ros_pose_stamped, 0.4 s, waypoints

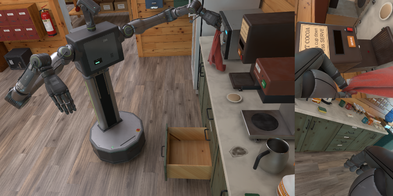R 568 -450 1247, 0 0 -100, 100 0 0, 114, tips 18 -13 147, 25 124 148, 5 125 149, -15 125 145, -33 123 122. L 604 763 1269, 16 70 -70, -97 22 0, 0, tips 15 -44 149, 20 -61 149, 7 -53 75, -12 -51 66, -26 -50 61. Camera 1554 -623 1947, -64 44 -63, 63 77 -10
right_pose: {position: {x: 0.5676, y: -0.4501, z: 1.2468}, orientation: {x: -0.707, y: -0.707, z: 0.002, w: 0.000}}
right_gripper: {position: 0.1142}
right_thumb: {thumb_x: 0.0177, thumb_y: -0.0126, thumb_z: 0.1470}
right_index: {index_x: 0.0251, index_y: 0.1241, index_z: 0.1484}
right_middle: {middle_x: 0.0047, middle_y: 0.1246, middle_z: 0.1491}
right_ring: {ring_x: -0.0149, ring_y: 0.1251, ring_z: 0.1447}
right_little: {little_x: -0.0334, little_y: 0.1229, little_z: 0.1224}
left_pose: {position: {x: 0.6041, y: 0.7629, z: 1.2687}, orientation: {x: -0.574, y: 0.721, z: 0.243, w: 0.303}}
left_gripper: {position: 0.0000}
left_thumb: {thumb_x: 0.0154, thumb_y: -0.0444, thumb_z: 0.1486}
left_index: {index_x: 0.0198, index_y: -0.0608, index_z: 0.1494}
left_middle: {middle_x: 0.0074, middle_y: -0.0534, middle_z: 0.0747}
left_ring: {ring_x: -0.0120, ring_y: -0.0508, ring_z: 0.0664}
left_little: {little_x: -0.0262, little_y: -0.0498, little_z: 0.0605}

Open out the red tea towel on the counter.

right_pose: {position: {x: 0.5675, y: -0.4501, z: 1.2468}, orientation: {x: -0.707, y: -0.707, z: 0.001, w: 0.000}}
left_pose: {position: {x: 0.6429, y: 0.7099, z: 1.3480}, orientation: {x: -0.554, y: 0.734, z: 0.237, w: 0.313}}
left_thumb: {thumb_x: 0.0186, thumb_y: -0.0611, thumb_z: 0.1437}
left_index: {index_x: 0.0225, index_y: -0.0460, index_z: 0.1439}
left_middle: {middle_x: 0.0074, middle_y: -0.0527, middle_z: 0.0751}
left_ring: {ring_x: -0.0121, ring_y: -0.0511, ring_z: 0.0659}
left_little: {little_x: -0.0254, little_y: -0.0490, little_z: 0.0612}
